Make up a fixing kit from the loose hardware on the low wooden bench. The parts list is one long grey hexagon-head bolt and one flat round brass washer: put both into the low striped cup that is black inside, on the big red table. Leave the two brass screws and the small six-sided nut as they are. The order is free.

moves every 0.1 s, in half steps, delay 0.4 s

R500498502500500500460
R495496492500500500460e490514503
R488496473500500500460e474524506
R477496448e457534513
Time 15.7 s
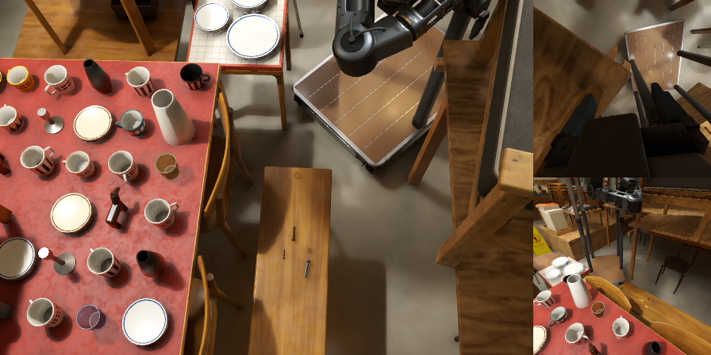C567 R600805490500600499435501576094e524769447

R469496424498500500460e443538518
R462496409498500500465e435534522
R458496405500498500500e429500520
R454498395e413462519
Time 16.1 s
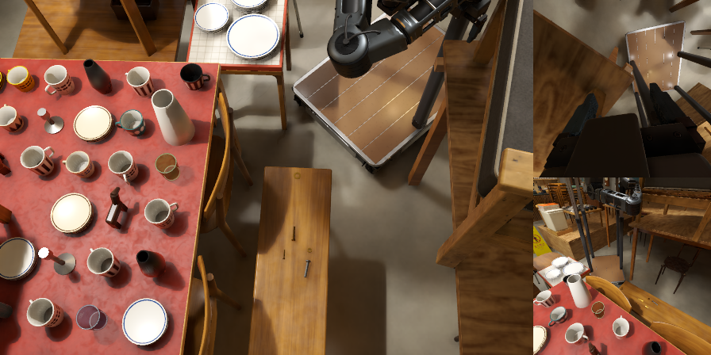C567 R598805485500600500434500576085e522772448

R452502405e415432519
R447506411500500500500e419414521
R441510414500498500500e422412527
R435516420500498498500e432440532
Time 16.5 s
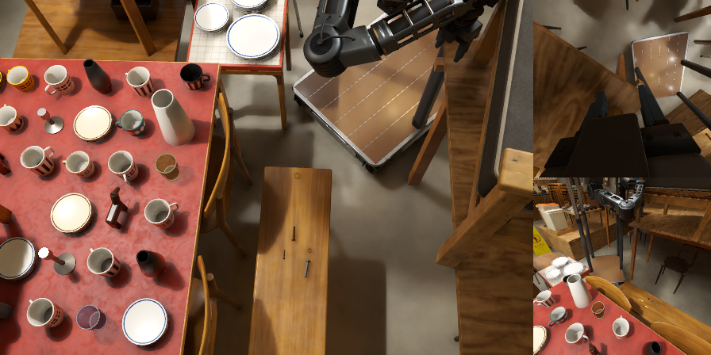C567 R589805465500600499433501574049e508777452

R429522425
R424532435498498500500
R421536447498496500500
R416546461500496500500
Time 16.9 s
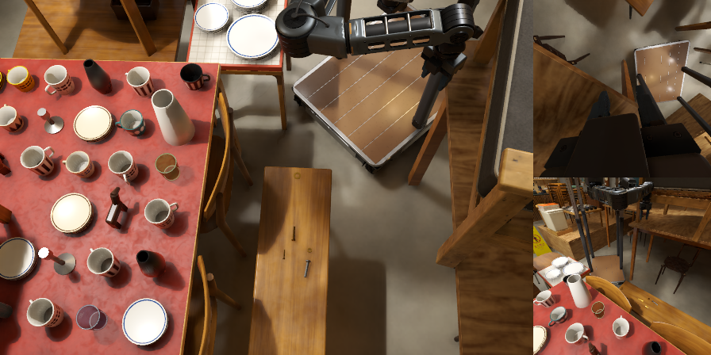C567 R577807444500600500433500574046e490760457

R412552472
R415556487498498500500
R414560495498496500500
R416562505
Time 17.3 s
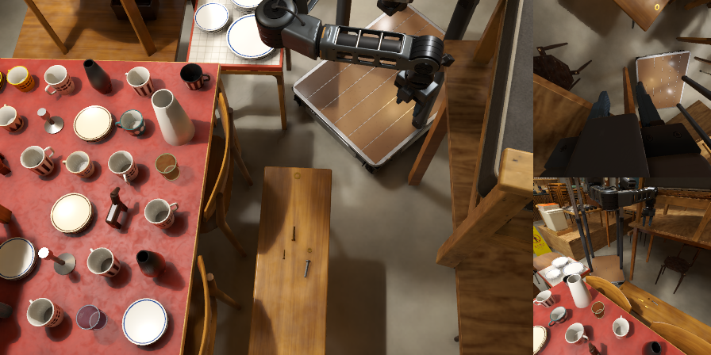C567 R559816430500600500431500572046e478760464

R417562515500498500500
R420564525500496500500
R422566529e456540569
R424564531
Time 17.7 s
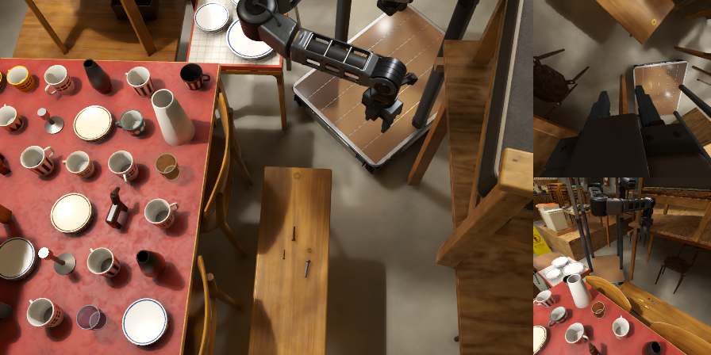C567 R540829427500600500429500571046e466767475

R424564533500498500500
R426564535
R424564535498498502500
R426564533
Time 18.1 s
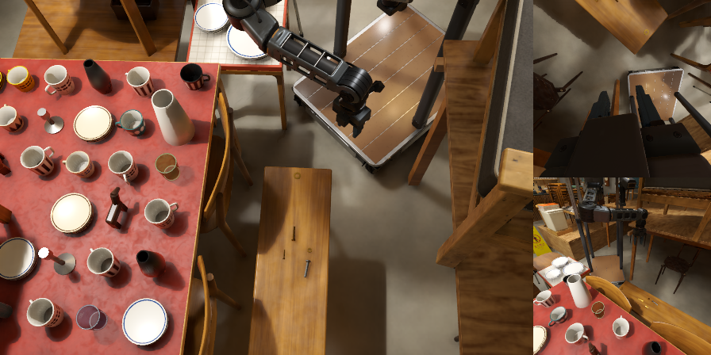C567 R522844432501600500428500569046e455775489

R426566533500498500500
R426562533
R430558532e490538564
R444548527e497540554
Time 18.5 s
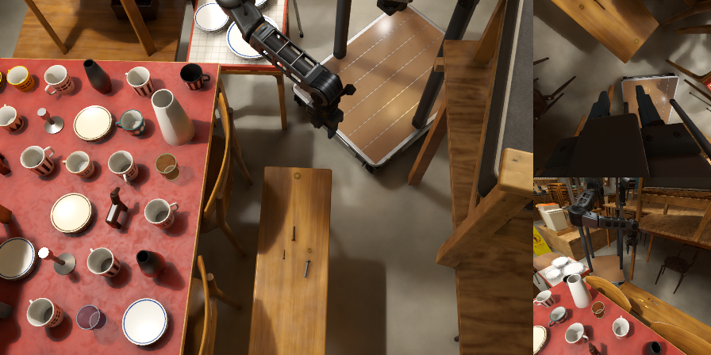C567 R505859440500600500427500568046e448781505

R461534520
R477516511
R492506505
R500498502
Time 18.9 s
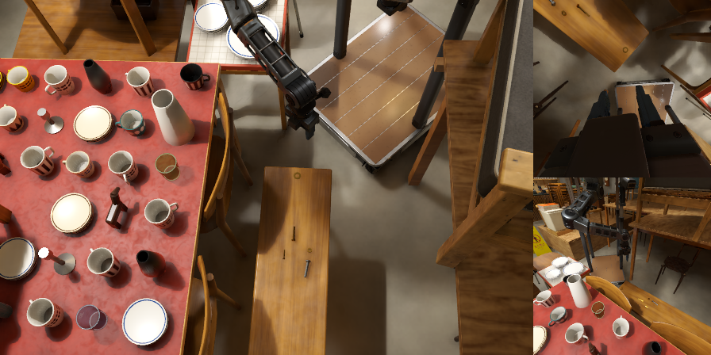C567 R489874447501600500426500567046e444787519

hold
hold
hold
hold
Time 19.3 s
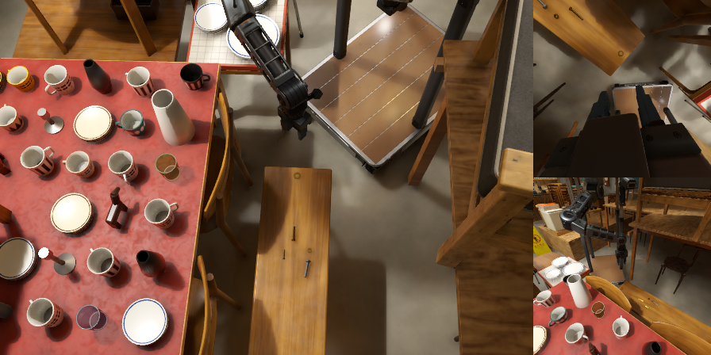C567 R485878449500600500426500567046e444789524

R502494500
hold
R502494502
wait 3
R500502500
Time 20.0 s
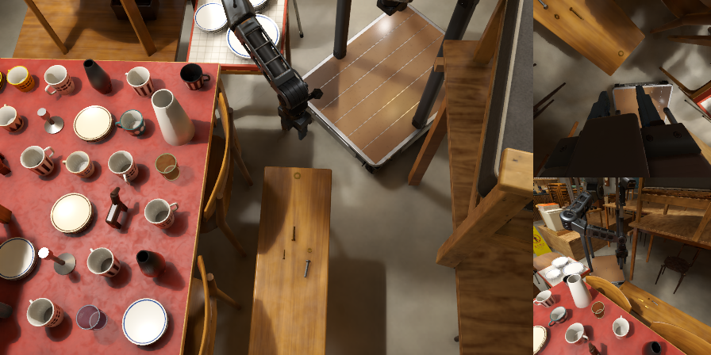C567 R485877448500600500426500567046e444789523

R500510500e500516500
R502520502e500526500
R502528502e500532500
R502532500e500536500
R502542500e502544500
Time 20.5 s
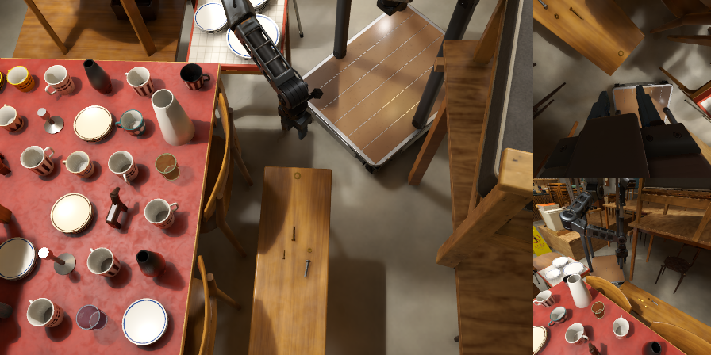C567 R485877448500600500426500568046e444789523

R500546502e502544500
R500540502e500540500
R502538500e500542500
R502538500e500542500
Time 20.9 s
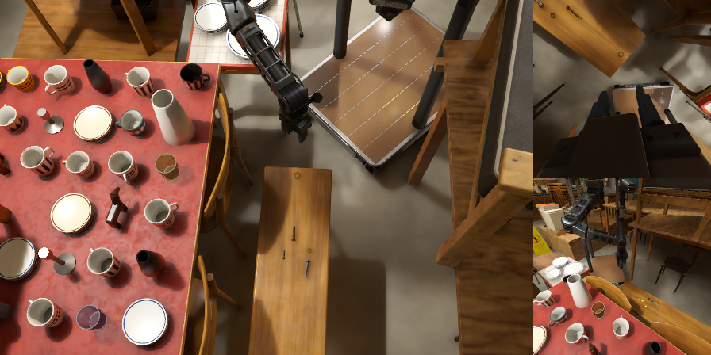C567 R485884448500600500426500567046e444796523

R502538502e500542500
R502538502e500542500
R502540500e500542500
R500538500e500542500
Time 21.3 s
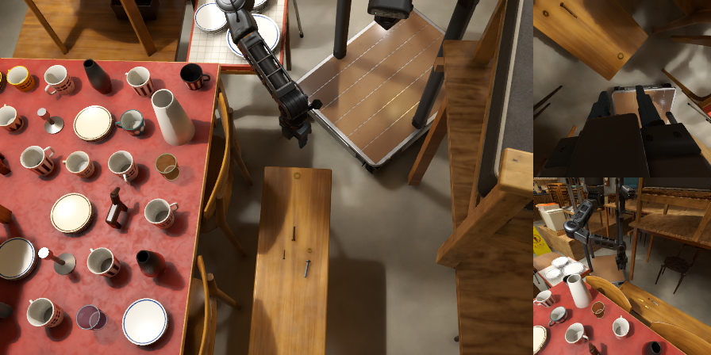C567 R485894448500600500426500567046e444806523

R500538502e500542500
R500540502e500542500
R502538500e500542500
R502538500e500542500
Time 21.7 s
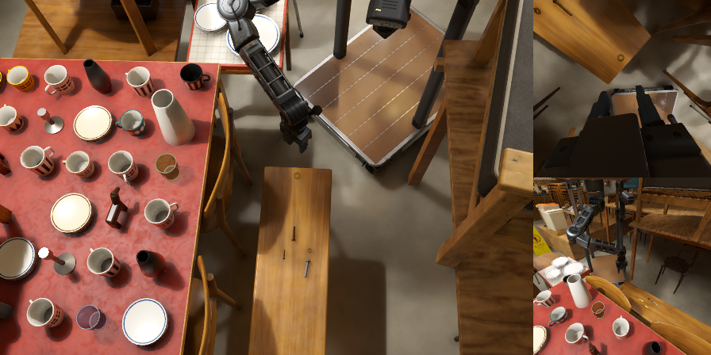C567 R485904448500600500426500567046e444815523

R502536502e500540500
R500538502e500540500
R500536500e500540500
R502536500e500540500
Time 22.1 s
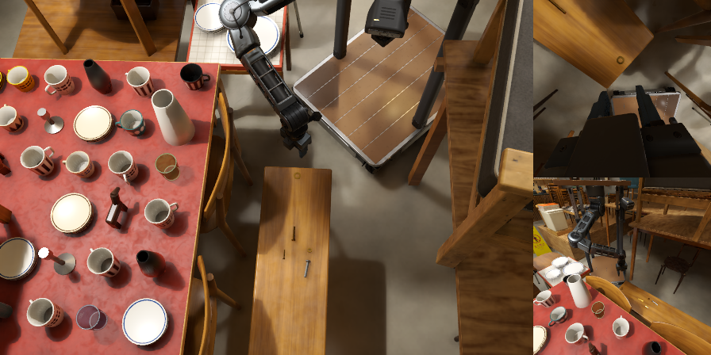C567 R485913449500600500426500567046e444824523

R502536500e500540500
R500536502e500540500
R500536502e500540500
R500536500e500540500
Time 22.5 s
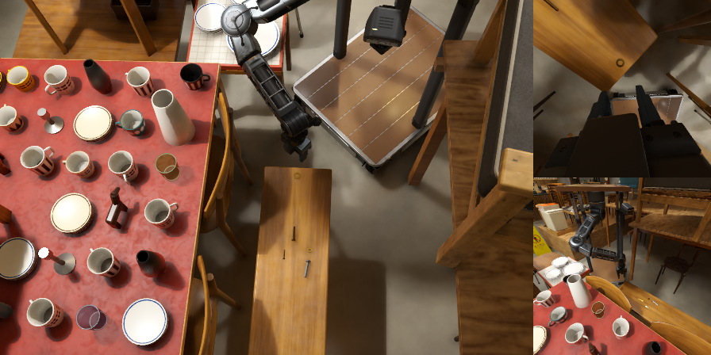C567 R485922449500600500426500567046e444833523

R502536500e500540500
R502536500e500540500
R500536502e500540500
R500532502e500538500
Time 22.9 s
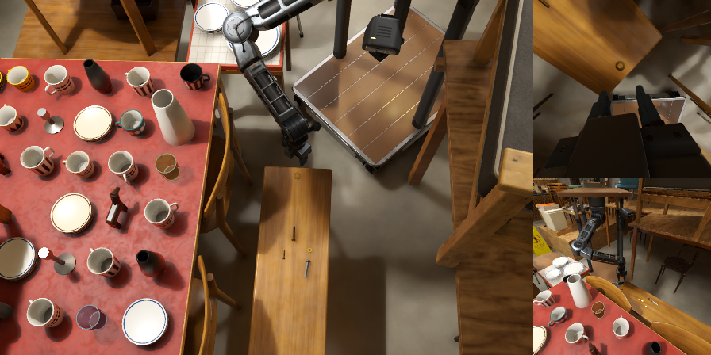C567 R485930449500600500426500567046e444842523

R500524500e498534500
R500516500e498526500
R502508502
hold
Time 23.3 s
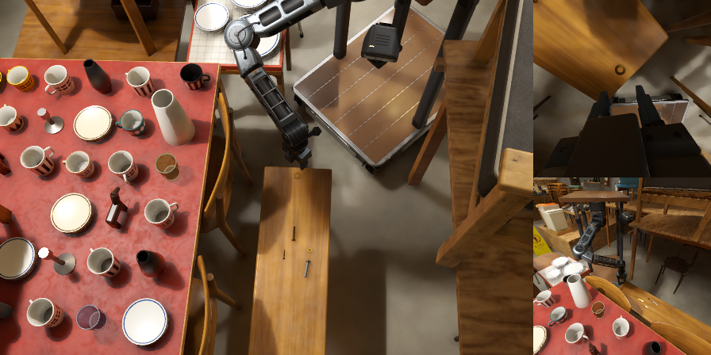C567 R485939449500600500426500567046e444851523

R500498500
hold
hold
R500502500
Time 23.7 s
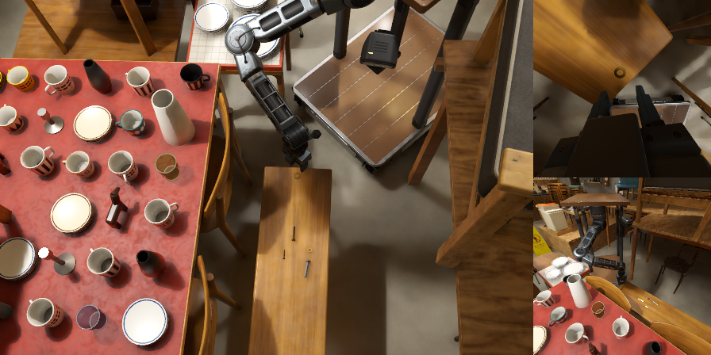C567 R485943449500600500426500567046e444856524

R498514498
R496530494
R495548492
R495562490
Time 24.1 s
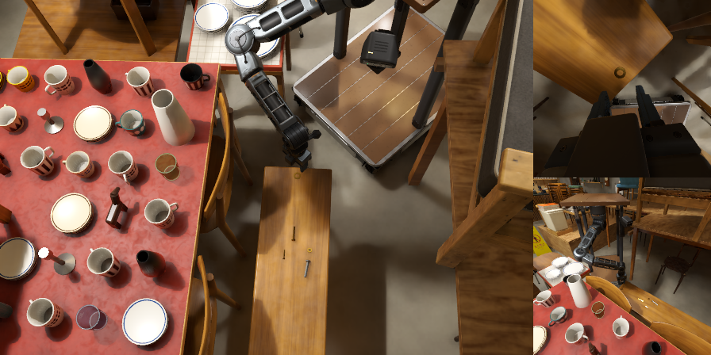C567 R485944448500600500426500568046e444856523

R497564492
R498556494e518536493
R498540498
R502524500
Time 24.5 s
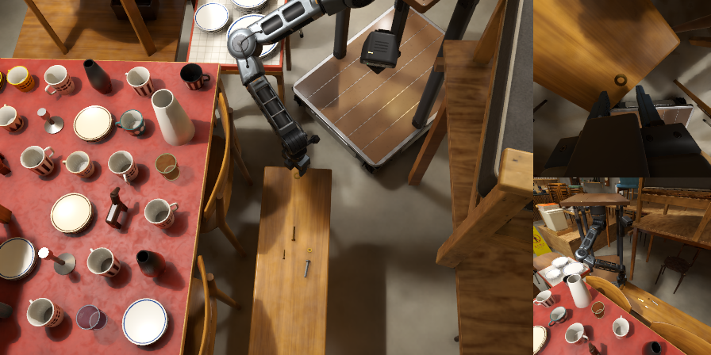C567 R484952447500600500426500568046e446859522

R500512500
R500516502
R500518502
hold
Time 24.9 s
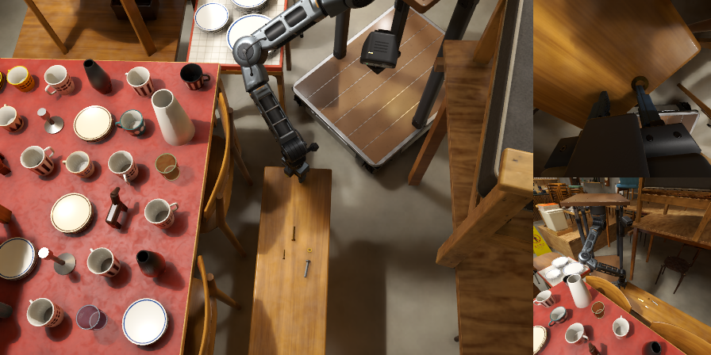C567 R483963446500600501426500567046e449866520

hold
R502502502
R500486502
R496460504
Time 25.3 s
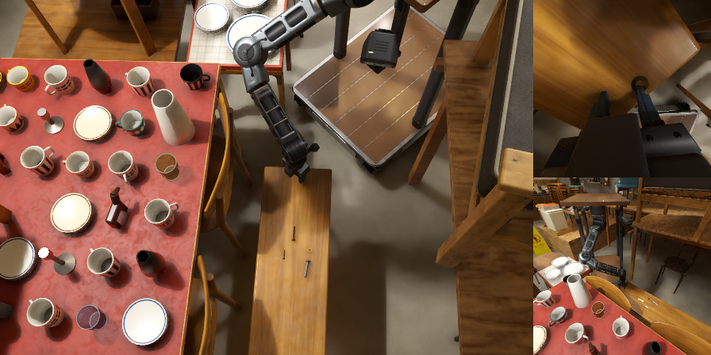C567 R483963446499600501426498568046e450866519

R488438503
R473442508e480470525
R461456512
R465472512
